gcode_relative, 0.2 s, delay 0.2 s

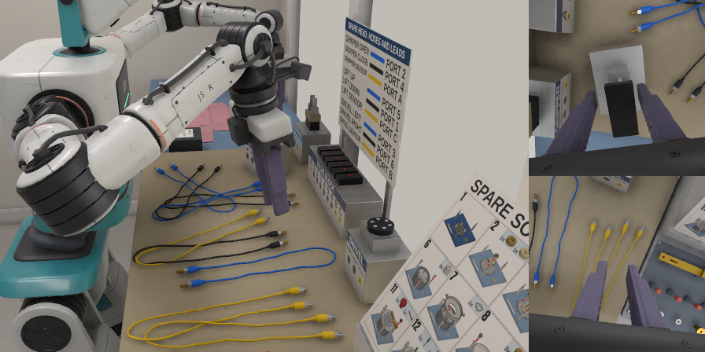R 404 -349 1102, 19 5 -98, 25 -97 0, 27. L 505 329 1016, 0 0 -100, -96 -29 0, 56. Base. Camera 270 -1067 1497, 14 89 -43, 99 -15 1

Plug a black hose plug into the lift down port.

T2 G91 G1 X0.0 Y0.0 Z5.7
